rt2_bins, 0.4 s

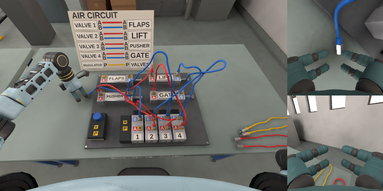R 278 -620 998, 48 -87 0, -87 -48 0, 26, tips 18 -21 109, 19 21 109, -19 21 109, -19 -21 109. L 483 311 823, -20 -16 -97, -75 -61 26, 26, tips 19 21 109, 19 -21 109, -19 -21 109, -19 21 109. Base. Head 0 57. Camera 122 0 1410, 54 0 -84, 0 -100 0

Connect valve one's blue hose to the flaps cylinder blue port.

0 128 128 128 128 128 128 195 128 128 128 128 128 128 128 128 128 128 128 128 137 122 151 106 85 140 196 128 128 128 128 128 128 128 128 128 128 128 128 128 128 128 128 128
